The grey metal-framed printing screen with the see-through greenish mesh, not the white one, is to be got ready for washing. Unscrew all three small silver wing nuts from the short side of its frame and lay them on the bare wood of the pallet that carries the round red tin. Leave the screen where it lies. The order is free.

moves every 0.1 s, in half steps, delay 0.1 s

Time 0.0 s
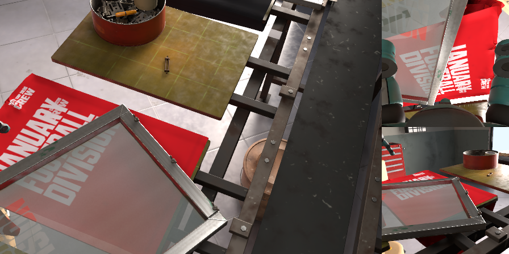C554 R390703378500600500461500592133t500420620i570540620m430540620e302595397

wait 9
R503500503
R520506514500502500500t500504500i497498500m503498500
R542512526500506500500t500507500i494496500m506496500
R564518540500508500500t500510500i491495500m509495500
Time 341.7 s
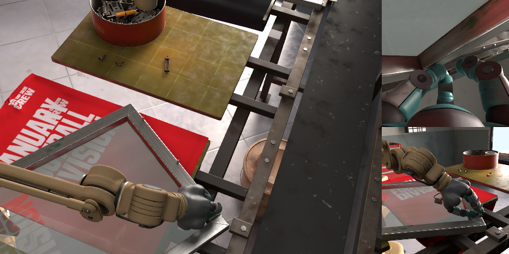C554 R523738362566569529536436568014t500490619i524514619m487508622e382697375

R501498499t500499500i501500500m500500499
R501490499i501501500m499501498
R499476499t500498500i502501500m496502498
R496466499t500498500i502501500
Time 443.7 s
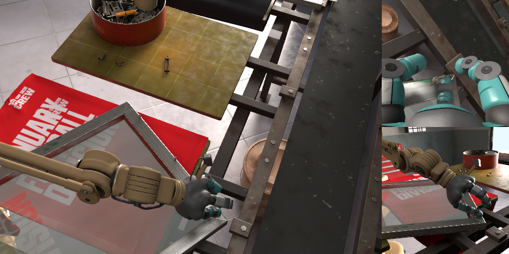C554 R528734364582557510515497401040t500460620i524514620m480512625e379682380

R495504465494494503500
R498512487
R500514500
R500514500500498503500
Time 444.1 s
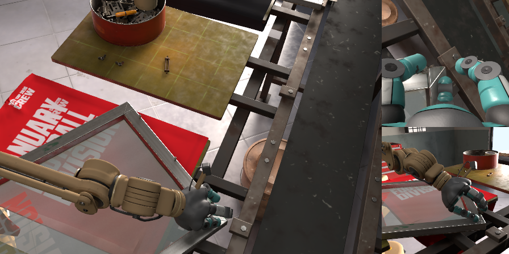C554 R527735358580558511518493402039t500460620i524514620m481511624e380685378

R500510500500486503500
R499508501500474500500t500500499
R497506500501466499500t500501499
R497504500501468501500
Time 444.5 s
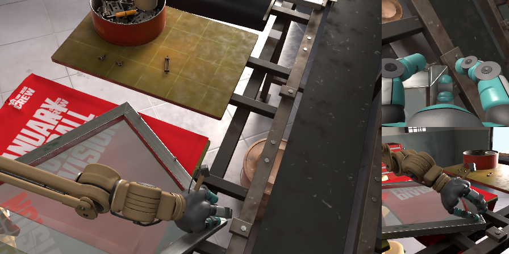C554 R526736358578559520530493405036t500459620i524514620m485509623e380690375

R499498501501482501500t500503499
R499492501500500500500t500503499
R494492503501516504500t500504499m494504502
R487496504502528510500t500502500
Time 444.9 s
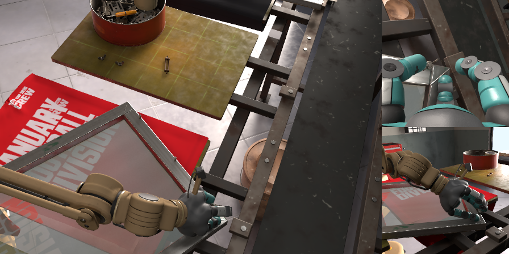C554 R526735358576559527538494408037t500461619i524514620m482510624e380690374

R483500503502532513500t500499501
R482500505502530513500m497502501
R489506503502520507500t500498501m497502501
R497510500500508503500m497502501
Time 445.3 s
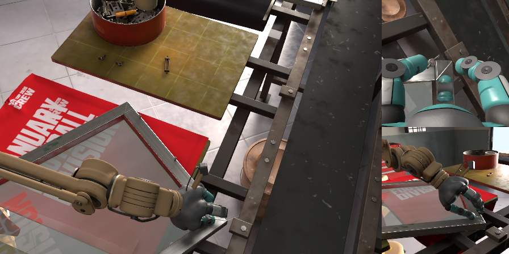C554 R523735359575565512518497402036t500461619i524514620m483510624e378681378

R500508500t500499500m497502501
hold
Rm496502502
R501502501m496502502
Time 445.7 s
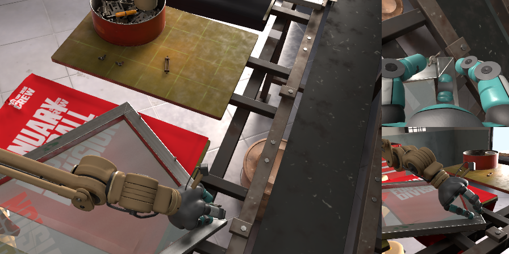C554 R522736359575566510516497401034t500460620i524514620m487508622e378681378

Rm497502502
R501502501
R501504501
hold
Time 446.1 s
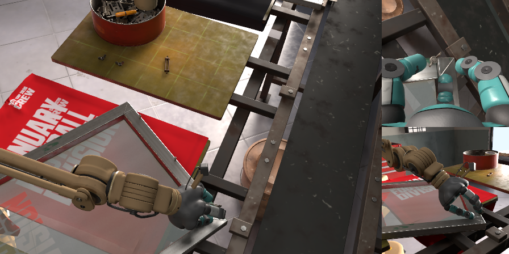C554 R523736359575566511516497401034t500460620i524514620m488507621e378681378

hold
hold
R501494501
R501488501
R500484500
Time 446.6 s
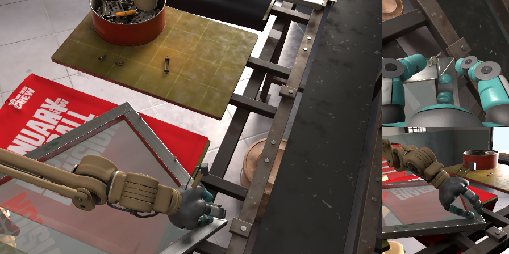C554 R523736359575566511516497401035t500460620i524514620m486508622e378681378

R499484499
hold
R500496500
hold
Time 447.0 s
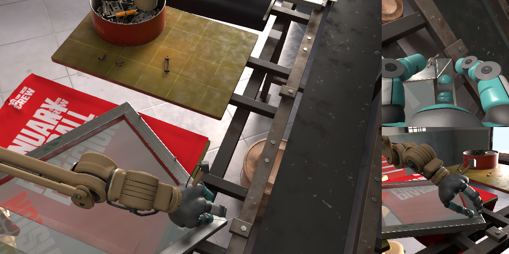C554 R523734359575566511516497401036t500460620i524514620m484509623e378680378

hold
Rm494503502
Rm493504502
hold
Rm493504502
Rm493504501
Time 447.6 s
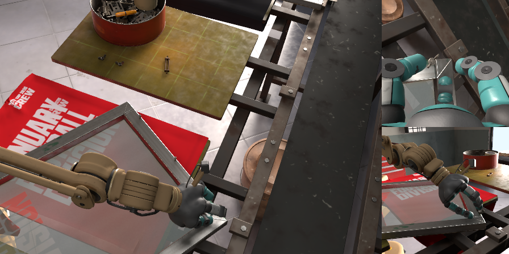C554 R523734359575566511517497401040t500460620i524514620m479512625e378680378

Rm493504501
Rm493504501
Rm493504500
Rm493504500
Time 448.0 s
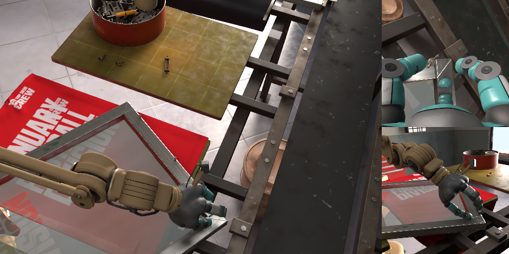C554 R523733359575566511517497401044t500460620i524514620m474515625e378680378

Rm493504500
Rm493504500
Rm495503499
R500498500m498501499
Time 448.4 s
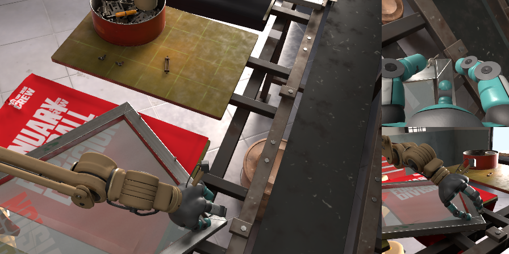C554 R523733359575566511517497401045t500460620i524514620m472516624e378680378

R500492500m503499498
R500486500m509495495
Rm510494495
Rm506496498
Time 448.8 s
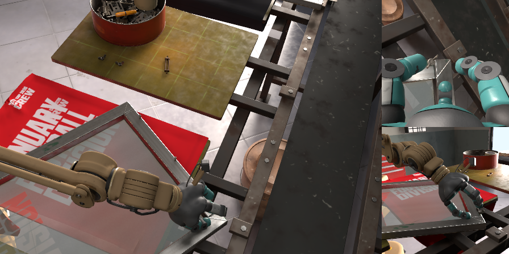C554 R523732359575566511517497401043t500460620i524514620m475514621e378680379

Rm502499500
hold
hold
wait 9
R500510500
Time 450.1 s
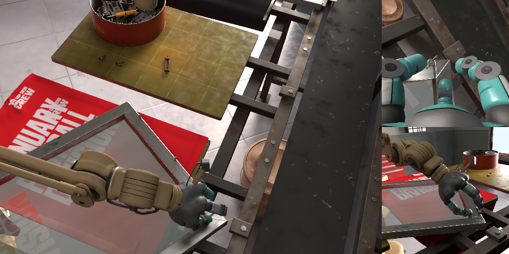C554 R523732359575566511517497401040t500460620i524514620m479512620e378680379

R500522500497498500500
R500522500
R499514501
R499508501
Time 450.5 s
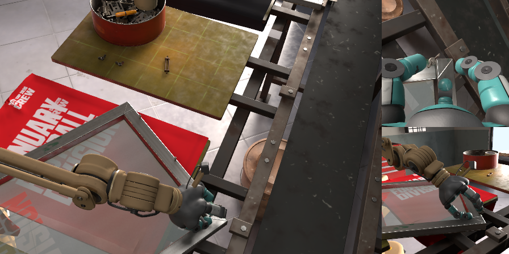C554 R523735359575566510517496402039t500460620i524514620m480511619e378681378

Rm497502502
Rm494504503
Rm491505504
Rt500509500m488507504
Rt500511503
Rt500511503m487507505
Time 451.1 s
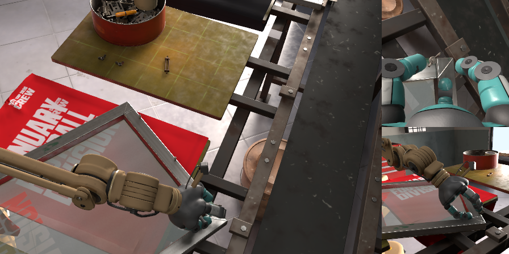C554 R523735359575566510517496402037t500463620i524514620m481511619e378681378

Rt500511502m486508505
Rt500511500m486508505
Rt500511500m486508505
Rt500511499
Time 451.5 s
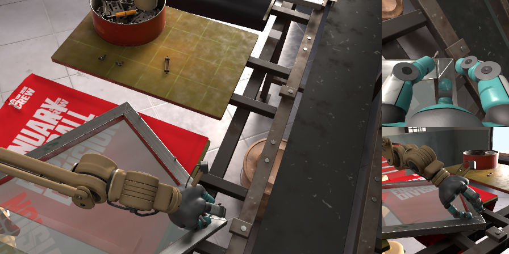C554 R523735359574566510518495402030t500474623i524514620m479512619e378681379

Rt500511498
Rt500515494
Rt500522487
Rt500516490m488507504
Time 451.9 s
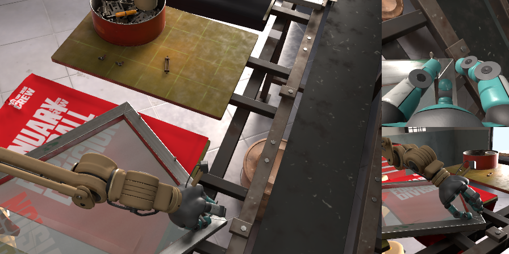C554 R523735359574566510518495402023t500486621i524514620m479512620e378681379

Rt500501498
Rt500494501m489507503
Rt500500499
Rt500497503
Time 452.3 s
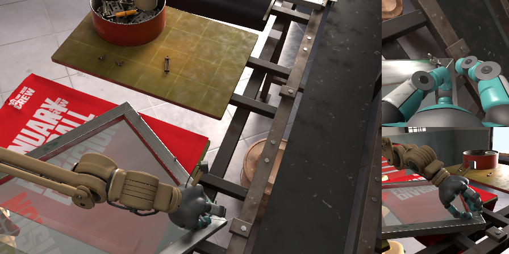C554 R523735359574566510518495402018t500493616i524514620m479512620e378681379

Rt500492504
Rt500489502
Rt500489502
Rt500489501
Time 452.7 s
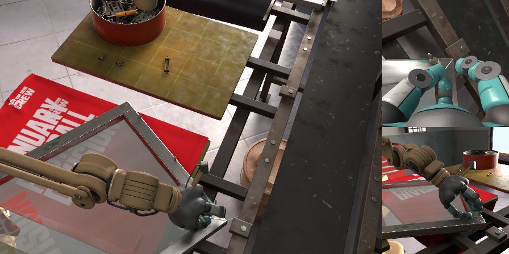C554 R522735359574566510517496402021t500489618i524514620m480512619e378681379

Rt500489500
Rt500489499
Rt500487500
Rt500484501
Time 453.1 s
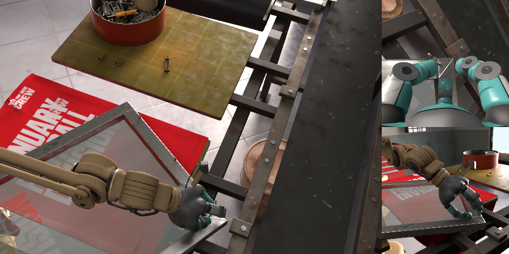C554 R522735359574566510517495402030t500474618i524514620m480512619e378681379

hold
hold
hold
R503492500
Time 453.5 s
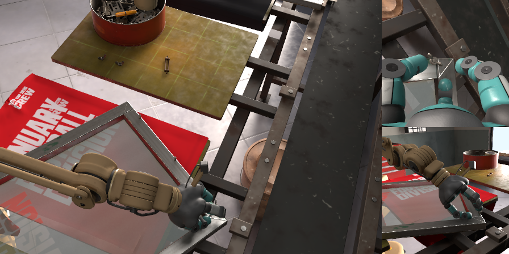C554 R522735359574566510517495402039t500461619i524514620m480512619e378681379

R504480499501502499500
R511478497500512494500
R518484495498524490500m495503502
R523498497498532487500
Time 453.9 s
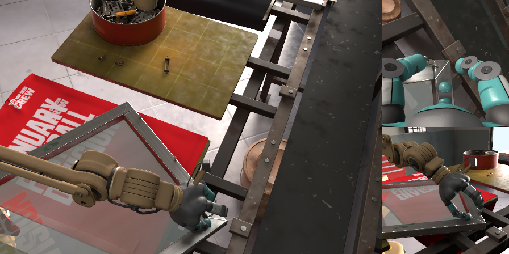C554 R524732358576564506512495401048t500460619i524514620m469518623e378680380

R523508497496532487500
R513516498497520492500
R504520501m498501500
R500520500m494504501
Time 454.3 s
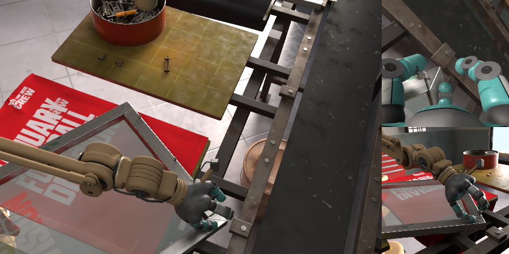C554 R528733358580559491494493400047t500460619i524514620m471517623e379682383

R504520501500498500500m491505502
R503518503503486500500m492505502
R503516503503474500500
R503516503503466500500t500500501
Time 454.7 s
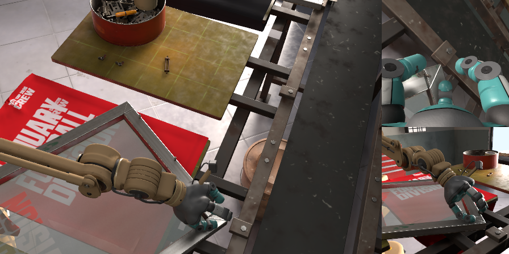C554 R527734358580559495500492400043t500460619i524514620m475514621e379682381

R503516503504464499500
R503514500503464497500
R503514500503464497500
R503514500503464497500t500501499
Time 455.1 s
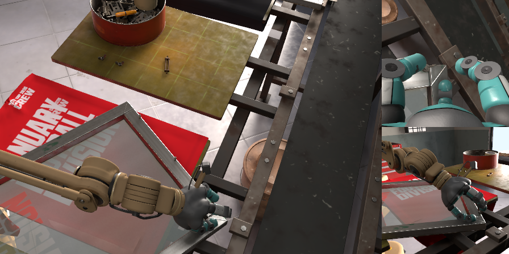C554 R526734358579560512521492403043t500459620i524514620m476514620e380685378

R501510499503466497500
R504500499503482497500t500502498
R506488497503502500500t500502498
R499488501503518503500t500502498
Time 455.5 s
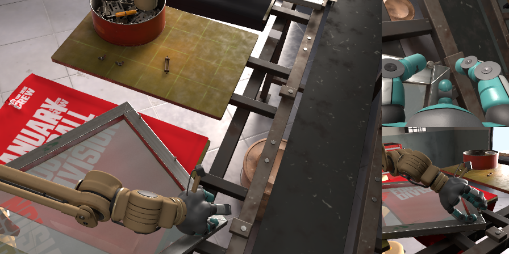C554 R526734359575560528540493409043t500460620i524514620m476514621e381693374

R487492504503526508500t500499500
R480500506503530511500t500499501m495503501
R483510503503528511500m495503501
R490518502502518507500t500499501m494503501
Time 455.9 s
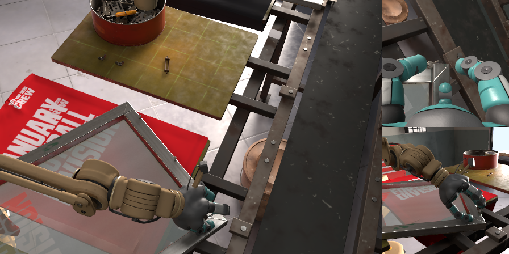C554 R524733359576564514522496402048t500460619i524514620m469518623e378681378

R497522500
hold
Rm491505502
R503514503m490506503
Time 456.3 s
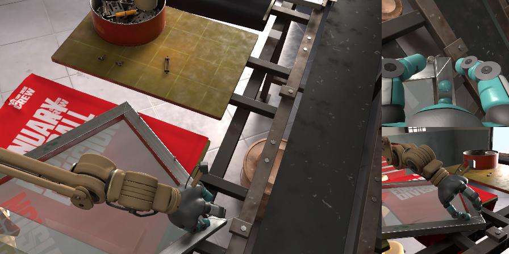C554 R522734358575566510516496401044t500460619i524514620m475515621e378680378

hold
R504510504
R504500504
R504488504m491505503
R504480504
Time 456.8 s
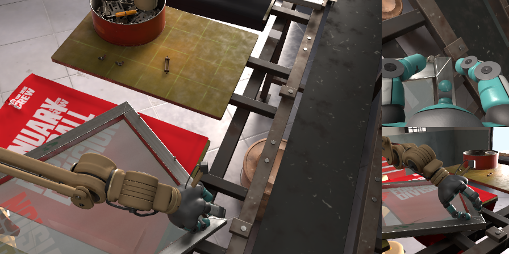C554 R522734359574566510517496401045t500460619i524514620m473516622e378680379

R501476501
R497482500
hold
R500498500
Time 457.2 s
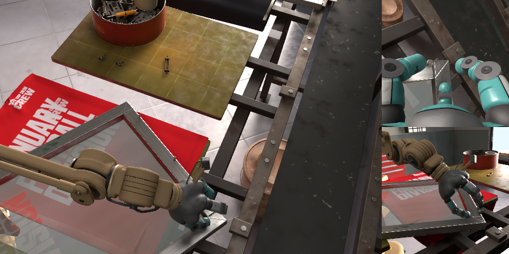C554 R523730359575566511517497401049t500460619i524514620m467519623e377679379

hold
R500498500499498501500
R507500501490490499500
R513502501482484496500
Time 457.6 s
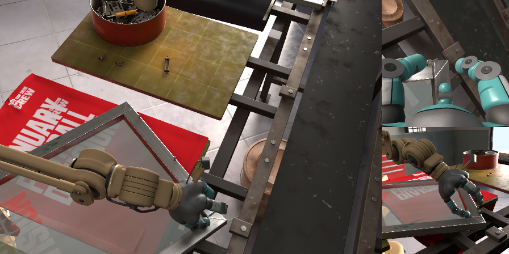C554 R523730359574566511519494402049t500460619i524514620m467519623e378680379

R517502502476480496500
R514500503477480498500
R514502503486486497500
R511508500
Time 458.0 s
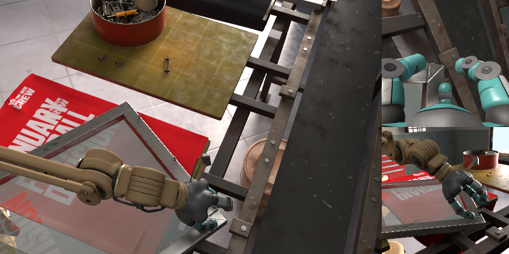C554 R527731359574566511532480407049t500460619i524514620m467519623e380687379

R506516500
R501518499
R496512499
R489506497
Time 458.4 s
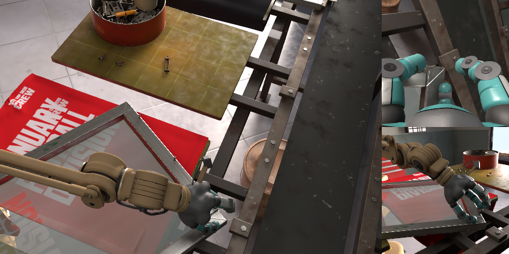C554 R527734359575566511532479407049t500460619i524514620m468518623e381689378

R486502497m497502501
R484502496501502501500t500501500m495503501
R486502497511510503500m493504501
R489504500520518502500t500502500
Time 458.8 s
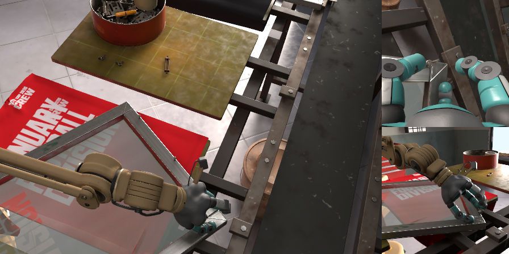C554 R524734359575565511529482406048t500459620i524514620m470518622e379683378

R490506502524522504500t500503500m492505502
R492508503524520504500t500501500
R494512503516512504500t500499500
R500516503
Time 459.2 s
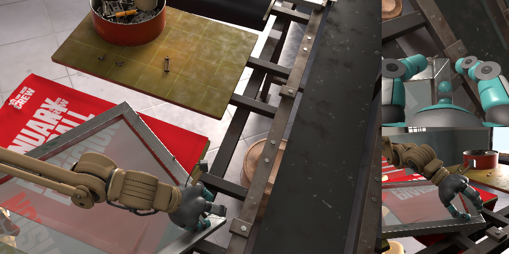C554 R522734359575565510517495402044t500461620i524514620m472516622e378680379

R503516503504502501500t500498500
R503514503
hold
hold
R504502504t500501500
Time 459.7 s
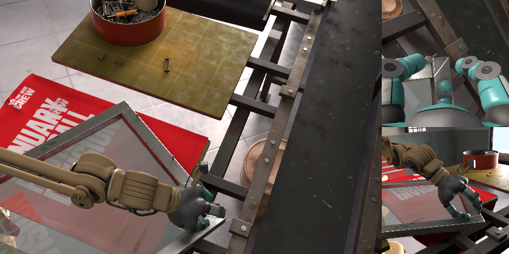C554 R522734359574566510517496401044t500459620i524514620m474515621e378680379

R504490504501498499500
R507480504491490497500t500502500
R507474501482484496500t500501500
R504480501486488497500
